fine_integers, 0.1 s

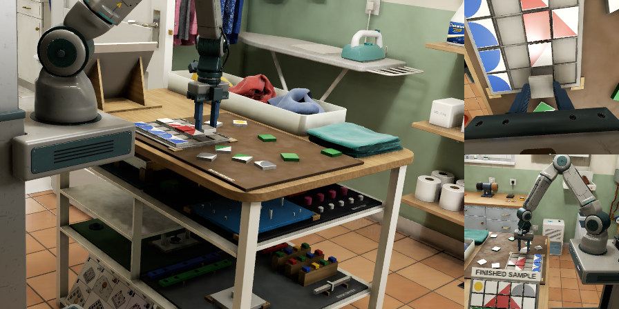R 461 -80 62, 0 0 -100, 99 -15 0, 41. Base. Camera -800 -1265 523, 72 62 -30, 67 -74 8
46060,-7997,6230,23833,20444,-71,4103,0,0,0

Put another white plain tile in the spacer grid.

46499,-7368,4971,23540,20747,-44,3612,-4,-1,-5
